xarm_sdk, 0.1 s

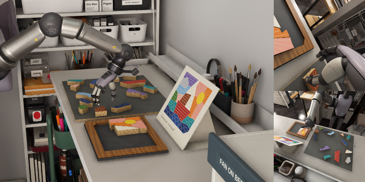R 465 -293 81, 3 6 -100, -97 -25 -4, 51, tips 12 7 105, 20 72 105, 6 71 105, -8 34 56. Base. Camera 120 -1895 675, 27 91 -32, 96 -28 0
arm.set_servo_cartesian([465.5, -293.4, 81.1, -177.4, 3.1, -75.3])
arm.set_gripper_position(540)
arm.move_thumb(12.3, 7.4, 104.6)
arm.move_index(20.2, 71.5, 105.3)
arm.move_middle(5.7, 70.9, 104.8)
arm.move_ring(-8.1, 34.1, 55.6)
base.move(0.0, 0.0, 0.0)

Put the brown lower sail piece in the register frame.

arm.set_servo_cartesian([456.3, -251.1, 76.1, -179.9, 0.5, -91.8])
arm.set_gripper_position(541)
arm.move_thumb(12.4, 7.1, 104.6)
arm.move_index(19.8, 71.6, 105.3)
arm.move_middle(5.7, 71.1, 104.8)
arm.move_ring(-8.1, 34.1, 55.7)
base.move(-0.1, 0.0, 0.0)
